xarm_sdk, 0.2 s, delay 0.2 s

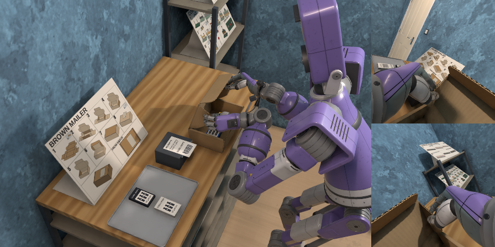R 486 -216 990, 86 31 -40, 40 -90 17, 0, tips 15 37 124, 21 54 125, 3 49 125, -12 47 120. L 486 3 985, 86 -32 -39, -41 -90 -16, 0, tips 16 -38 124, 21 -56 126, 3 -50 126, -12 -46 120. Base. Camera 67 1130 2067, 30 -66 -68, -91 -41 0
right.set_servo_cartesian([486.2, -215.8, 990.4, 157.0, -64.4, 45.1])
right.set_gripper_position(0)
right.move_thumb(15.4, 37.4, 123.6)
right.move_index(21.2, 53.8, 125.5)
right.move_middle(3.4, 49.3, 125.2)
right.move_ring(-12.4, 47.4, 120.4)
left.set_servo_cartesian([485.6, 2.9, 985.0, -158.0, -65.1, -44.4])
left.set_gripper_position(3)
left.move_thumb(15.6, -37.6, 124.1)
left.move_index(21.0, -55.5, 125.8)
left.move_middle(3.2, -50.4, 126.0)
left.move_ring(-12.3, -45.6, 120.0)
base.move(0.0, 0.0, 0.0)

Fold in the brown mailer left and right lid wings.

right.set_servo_cartesian([478.7, -211.3, 977.1, 158.5, -64.0, 44.9])
right.move_thumb(12.0, 52.3, 117.7)
right.move_index(20.0, 40.2, 119.9)
right.move_middle(4.2, 43.7, 122.1)
right.move_ring(-12.2, 47.9, 120.0)
left.set_servo_cartesian([477.7, -1.3, 971.2, -158.7, -64.4, -45.2])
left.set_gripper_position(0)
left.move_thumb(10.1, -53.3, 117.8)
left.move_index(20.1, -42.3, 121.3)
left.move_middle(4.4, -43.5, 122.1)
left.move_ring(-12.2, -45.4, 119.9)
